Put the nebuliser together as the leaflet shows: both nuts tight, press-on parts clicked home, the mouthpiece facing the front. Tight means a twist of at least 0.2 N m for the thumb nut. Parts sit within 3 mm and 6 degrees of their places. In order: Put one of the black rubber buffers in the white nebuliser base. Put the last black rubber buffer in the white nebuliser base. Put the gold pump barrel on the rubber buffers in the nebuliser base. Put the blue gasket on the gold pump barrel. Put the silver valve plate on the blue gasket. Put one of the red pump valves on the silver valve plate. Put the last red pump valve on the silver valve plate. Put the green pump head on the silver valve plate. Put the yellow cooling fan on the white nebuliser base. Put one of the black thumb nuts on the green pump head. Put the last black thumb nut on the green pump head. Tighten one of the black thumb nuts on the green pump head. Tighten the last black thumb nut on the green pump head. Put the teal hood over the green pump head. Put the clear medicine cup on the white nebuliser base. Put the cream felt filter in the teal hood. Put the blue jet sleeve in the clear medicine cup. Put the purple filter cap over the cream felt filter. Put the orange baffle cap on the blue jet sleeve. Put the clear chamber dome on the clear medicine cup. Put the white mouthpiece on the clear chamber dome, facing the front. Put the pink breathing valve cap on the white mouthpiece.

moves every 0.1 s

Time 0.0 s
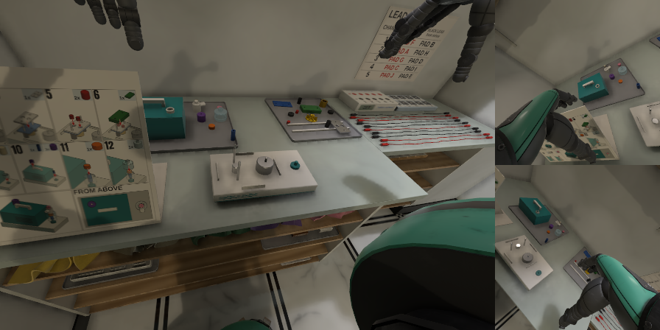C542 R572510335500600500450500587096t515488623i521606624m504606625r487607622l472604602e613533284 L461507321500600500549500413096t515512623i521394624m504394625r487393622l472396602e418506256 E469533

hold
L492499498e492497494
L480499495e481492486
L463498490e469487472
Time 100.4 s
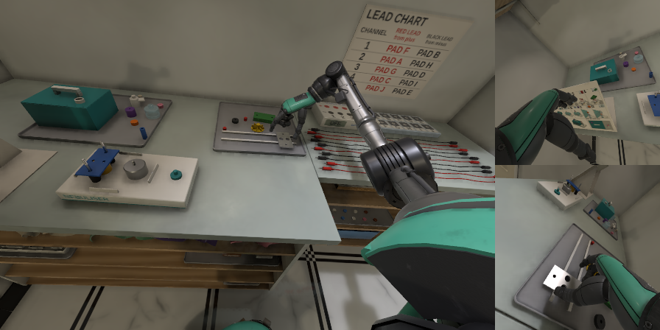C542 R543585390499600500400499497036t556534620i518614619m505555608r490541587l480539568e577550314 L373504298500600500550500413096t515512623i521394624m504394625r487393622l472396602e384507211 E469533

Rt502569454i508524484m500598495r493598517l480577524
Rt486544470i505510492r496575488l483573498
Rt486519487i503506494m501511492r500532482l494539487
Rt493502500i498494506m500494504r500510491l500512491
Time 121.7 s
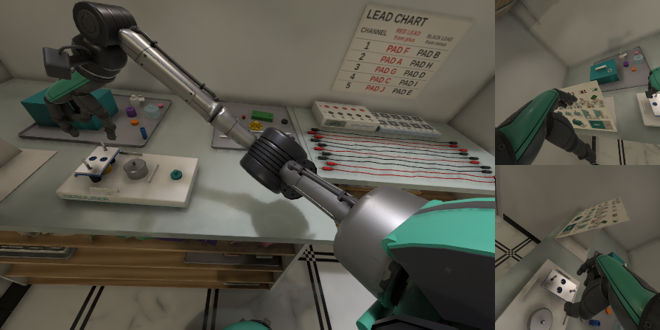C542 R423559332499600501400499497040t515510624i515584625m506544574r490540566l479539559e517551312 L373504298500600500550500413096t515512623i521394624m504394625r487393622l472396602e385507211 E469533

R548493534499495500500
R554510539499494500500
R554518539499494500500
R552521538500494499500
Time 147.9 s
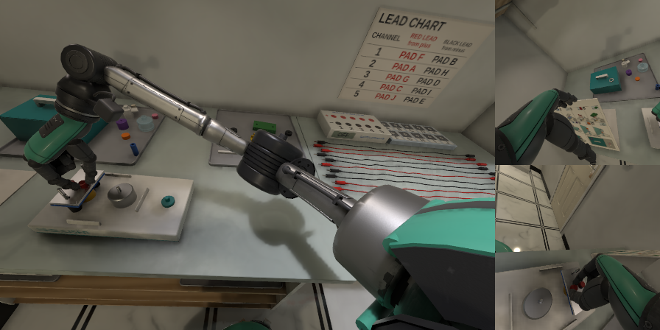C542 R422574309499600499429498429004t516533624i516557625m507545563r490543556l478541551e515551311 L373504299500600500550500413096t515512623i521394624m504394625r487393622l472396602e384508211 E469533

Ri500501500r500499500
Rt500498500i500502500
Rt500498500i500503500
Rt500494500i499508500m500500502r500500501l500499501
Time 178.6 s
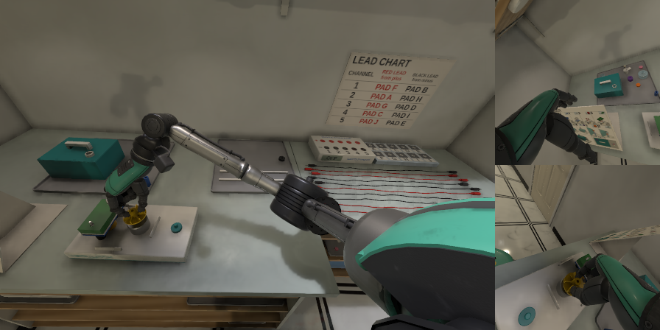C538 R436592318501600496414499450003t515540624i515571625m506545562r490543556l478542551e530570313 L368508306500600500550500414096t515512623i521394624m504394625r487393622l472396602e386523229 E469533

R500502499498500500500
R500504499498500499500
R500505500
R500505500
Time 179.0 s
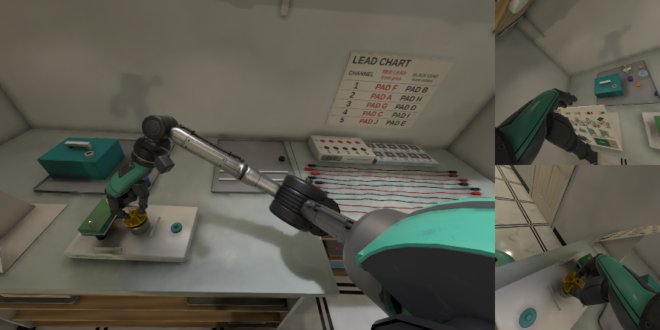C538 R436594318502600494414499450003t515540624i515571625m506545562r490543556l478542551e530570312 L368508306500600500550500414096t515512623i521394624m504394625r487393622l472396602e386523229 E469533

R500505500
R500506500
R500506500
R500506500
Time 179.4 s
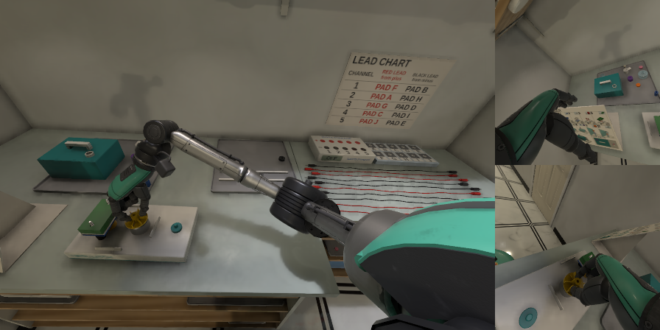C538 R436596318502600494414499450003t515540624i515571625m506545562r490543556l478542551e530571312 L368508306500600500550500414096t515512623i521394624m504394625r487393622l472396602e386523229 E469533

R500505499
R501505499
R501506500
R500507500
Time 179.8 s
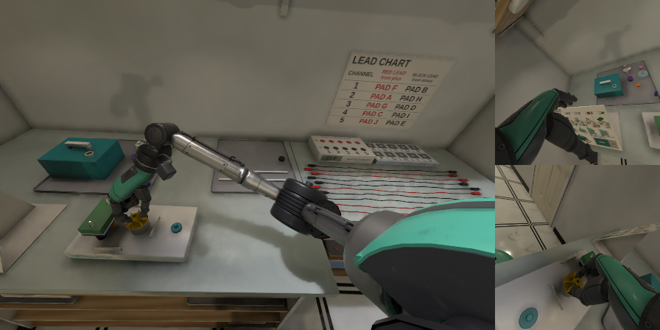C538 R436598318502600494414498450003t515540624i515571625m506545562r490543556l478542551e530572312 L368508306500600500550500414096t515512623i521394624m504394625r487393622l472396602e386523230 E469533

R500499500
hold
hold
hold
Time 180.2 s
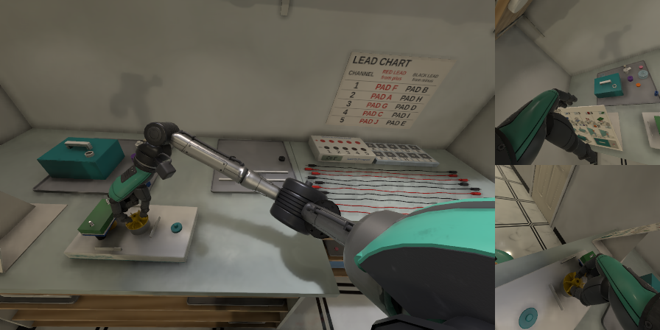C538 R436597318502600494414499450003t515540624i516571625m506545562r490543556l478542551e531571312 L368508306500600500550500414096t515512623i521394624m504394625r487393622l472396602e386523229 E469533

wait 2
R500499499
hold
R501498500
hold
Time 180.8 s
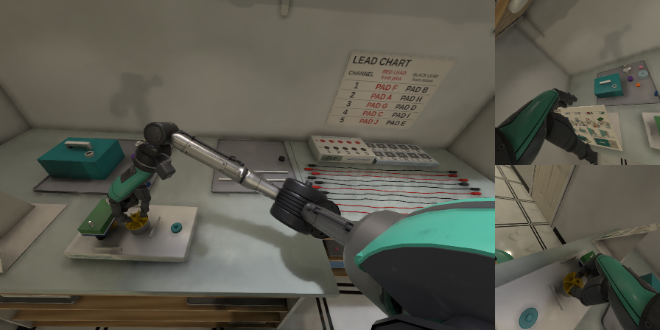C538 R436597318502600494414499450003t515540624i515571625m506545562r490543556l478542551e531571312 L368508306500600500550500414096t515512623i521394624m504394625r487393622l472396602e386523229 E469533

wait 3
R500499499
Rt501503498i501492498m500499503r500499502l500499501
Rt501490500i500499499m500498507r500498505l501498505
Rt501481500i500503500m500500508r501496507l501497506
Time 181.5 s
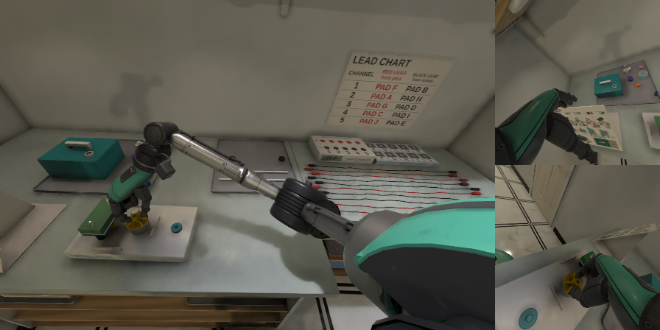C538 R436597318502600494414499450006t515536624i515570625m506543567r490542559l478540554e531571312 L368508306500600500550500414096t515512623i521394624m504394625r487393622l472396602e386523229 E469533

Rt501480500i500504500m500500509r500498507l501498506
Rt500483500m500500503
Rt500494500i500504500m500500502r500501503
Rm500500502r500500502l500500502
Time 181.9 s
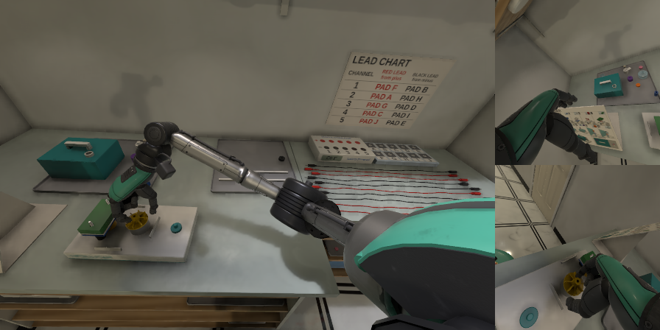C538 R436597318502600494413499450025t515518624i515573625m506544573r490540565l478539559e530571312 L368508306500600500550500414096t515512623i521394624m504394625r487393622l472396602e386523229 E469533

Rm500500502
Ri499504501
Rt500501500
hold
R500497499
R500485500i500504500
R502473504500502501500i500504500
